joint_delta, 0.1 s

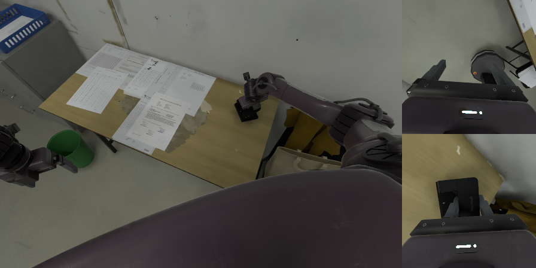R joints 32 47 -49 65 -38 -48 73, 562 -459 88, 30 -39 -87, -11 -92 37, 44. L joints 66 65 -76 102 -84 -12 125, 441 325 243, 0 0 -100, 0 -100 0, 110. Torso joints 865. Camera 118 -24 808, 46 -18 -87, -36 -93 0

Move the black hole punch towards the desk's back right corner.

R539479484389540566421487
